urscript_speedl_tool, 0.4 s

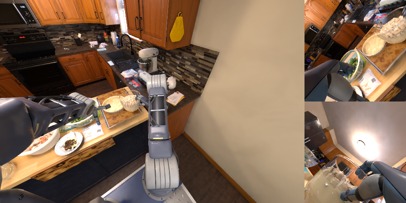R -122 594 620, -77 51 37, -46 -86 23, 40, tips 13 17 107, 18 69 92, 4 71 93, -11 67 91. L -306 447 350, 0 100 0, 56 0 -83, 81, tips 13 10 103, 18 -89 104, 3 -89 105, -11 -90 102. Camera 1701, 0 69 73, 100 0 0

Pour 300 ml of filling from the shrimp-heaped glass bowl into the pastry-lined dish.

speedl(in_tool([0.001, 0.030, -0.015, -0.05, 0.00, 0.00]), a=5) # right
rq_move(176) # right
set_thumb([0.000, 0.000, 0.000]) # right
set_index([0.000, 0.000, 0.000]) # right
set_middle([0.000, 0.000, 0.000]) # right
set_ring([0.000, 0.000, 0.000]) # right
speedl(in_tool([0.000, 0.000, 0.000, 0.00, 0.00, 0.00]), a=5) # left
rq_move(0) # left
set_thumb([0.000, 0.000, 0.000]) # left
set_index([0.000, 0.000, 0.000]) # left
set_middle([0.000, 0.000, 0.000]) # left
set_ring([0.000, 0.000, 0.000]) # left
